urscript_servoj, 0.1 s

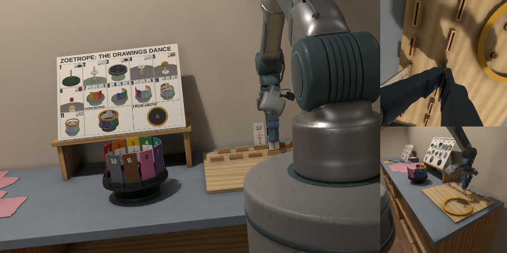R joints -1 56 79 0 45 -90, 685 7 812, 0 0 -100, -100 0 0, 2. Torso joints 179. Base. Camera -696 223 1213, 97 4 -23, 1 -99 -11
servoj([-0.0088, 0.9759, 1.3812, 0.0044, 0.7809, -1.5694])
rq_move(250)
set_torso([0.179])
set_base([0.000, 0.000, 0.0000])

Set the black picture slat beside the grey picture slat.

servoj([-0.0090, 0.9708, 1.3802, 0.0038, 0.7906, -1.5679])
rq_move(255)
set_base([0.000, 0.000, 0.0001])
